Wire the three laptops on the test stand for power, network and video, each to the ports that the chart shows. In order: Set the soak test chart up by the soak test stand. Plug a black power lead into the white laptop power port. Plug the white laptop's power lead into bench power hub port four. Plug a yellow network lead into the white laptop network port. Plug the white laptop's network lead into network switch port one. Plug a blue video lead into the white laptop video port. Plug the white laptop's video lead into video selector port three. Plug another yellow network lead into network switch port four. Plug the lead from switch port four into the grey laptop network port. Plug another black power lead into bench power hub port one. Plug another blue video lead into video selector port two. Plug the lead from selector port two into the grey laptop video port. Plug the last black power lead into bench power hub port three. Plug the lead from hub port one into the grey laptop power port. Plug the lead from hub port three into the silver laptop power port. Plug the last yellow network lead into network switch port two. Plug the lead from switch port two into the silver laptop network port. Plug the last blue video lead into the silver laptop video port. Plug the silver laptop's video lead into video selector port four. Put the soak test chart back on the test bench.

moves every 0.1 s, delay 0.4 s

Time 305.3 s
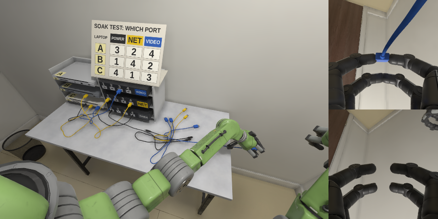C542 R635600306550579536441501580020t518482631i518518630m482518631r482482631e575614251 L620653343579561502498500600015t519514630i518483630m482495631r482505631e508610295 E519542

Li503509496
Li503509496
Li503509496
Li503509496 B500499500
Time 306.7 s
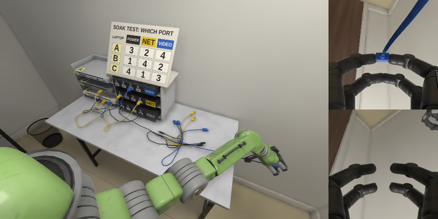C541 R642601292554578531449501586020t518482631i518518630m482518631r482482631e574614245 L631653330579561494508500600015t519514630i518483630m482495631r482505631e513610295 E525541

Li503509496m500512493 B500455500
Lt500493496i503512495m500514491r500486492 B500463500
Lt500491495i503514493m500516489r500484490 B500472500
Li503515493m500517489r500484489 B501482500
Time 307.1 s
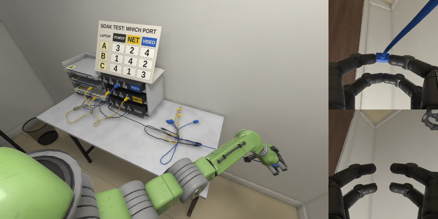C541 R642601292553579531449501586020t518482631i518518630m482518631r482482631e574614245 L631654331579561494508500600015t518514630i518483630m482495631r482505631e512610295 E525541

Lt501495497i503509496m500512493r500489493
Li503509496
L497498500i503509496
Lt500494497i503509496
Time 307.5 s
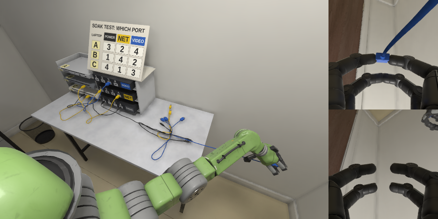C541 R641601293553579531449500586020t518482631i518518630m482518631r482482631e574614245 L630654331579561494508499600015t518513630i518483630m482495631r482505631e512610295 E525541

Li503509496
Li503509496
Li503509496
Li503509496
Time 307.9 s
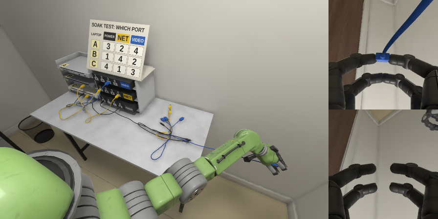C541 R642600292554578531449501586020t518482631i518518630m482518631r482482631e577614243 L631653331579561494508500600015t519514630i518483630m482495632r482505631e515610294 E525541

Li503509496
Li503509496
Li503509496
Li503509496
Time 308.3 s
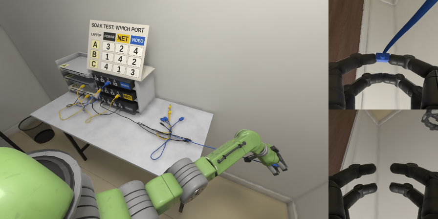C541 R642601292553579531449500586020t518482631i518518630m482518631r482482631e576614244 L631654331579561494508499600015t518514630i518483630m482495632r482505631e515610294 E525541

Li503509496
Li503509496
Li503509496
L498497499i503509496
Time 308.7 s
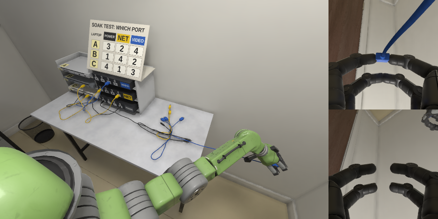C541 R642601292553579531449501586020t518482631i518518630m482518631r482482631e577614244 L631653331579561494508500600015t518514630i518483630m482495632r482505631e515610294 E525541

L499492499i503509496
L499486499i503509496
L499476500i503509496
L499468500i503510495m500513492r500488493
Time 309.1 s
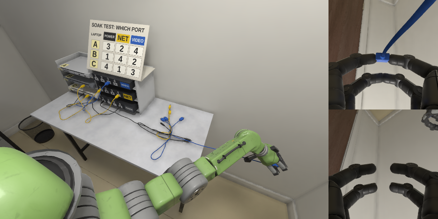C541 R642601292553579531449501586020t518482631i518518630m482518631r482482631e576614244 L631653331579561494508500600015t518514630i518483630m482495632r482505631e515610294 E525541

L500461499i503510495
L500459498t500492496i503512494m500514490r500486491
L499458499t500491495i503514493m500516489r500484490
L498458499t500490494i503516491m500518487r500482488
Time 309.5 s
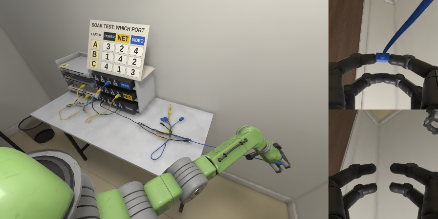C541 R642601292553579531449501586020t518482631i518518630m482518631r482482631e576614244 L631646331579561494508499600015t518514630i518483630m482495632r482505631e515609294 E525541

L497458499t500488493i503518490m500520485r500481486
L498459499i503520489m500521484r500479485
L498460499i503520489
L499459499t500487492i503520489
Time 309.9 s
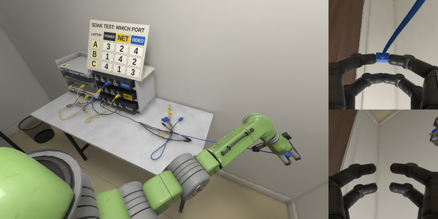C541 R642601292553579531449501586020t518482631i518518630m482518631r482482631e576614244 L631629331579561494508499600014t518514630i518483630m482495631r482505631e515603294 E525541

L499459499i503520489
L499460499i503520489
L499462499t500489494i503517491m500519487r500482488
L498466499t500488493i503519489m500521485r500480486
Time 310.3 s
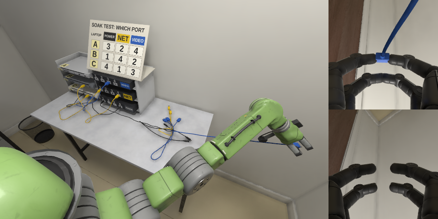C541 R642601292553579531449501586020t518482631i518518630m482518631r482482631e576614244 L630612330579561494508499600014t518513630i518483630m482495631r482505631e516596295 E525541

L498474499t500492495i504513493m500515490r500485490
L498483499t500495497i504509496m500511493r500489494
L499492499i504509496
L499497499i504509496
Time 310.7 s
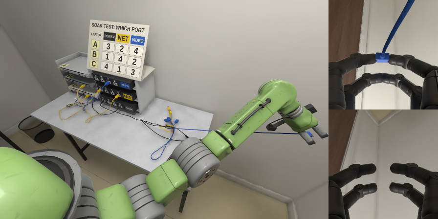C541 R642601292553579531449501586020t518482631i518518630m482518631r482482631e576614244 L631596330579561494508499600014t518513630i518483630m482495631r482505631e518587296 E525541

Li504509496m500512493
Li504509496
Li504509496
Li504509496
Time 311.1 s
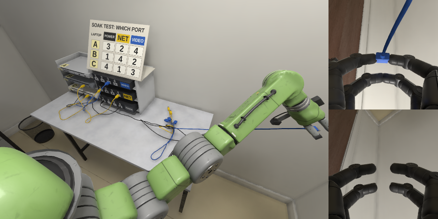C541 R642601292553579531449501586020t518482631i518518630m482518631r482482631e576614244 L631590330579561494508499600015t518514630i518483630m482495631r482505631e519582296 E525541

L498498499i504509496r500489493
Li504509496
Li504509496
Li504509496
Li504509496
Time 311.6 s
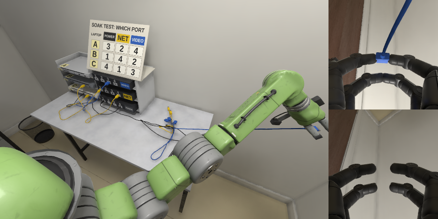C541 R642601292553579531449501586020t518482631i518518630m482518631r482482631e576614244 L630590330579561494508500600015t518514630i518483630m482495632r482505631e519582296 E525541

Li504509496
L499497499i504509496
L499493498i504509496
L498487498i504509496
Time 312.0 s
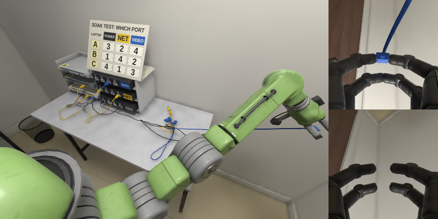C541 R642601292553579531449501586020t518482631i518518630m482518631r482482631e576614244 L630590330579561494508500600015t518514630i518483630m482495632r482505631e519582296 E525541

L498482499t500493497i504510495m500513492r500488493
L498477500t500492496i504512494m500515490r500486491
L498474499t500491495i504514493m500517489r500484490
L499473498t500490494i504516491m500518487r500482488
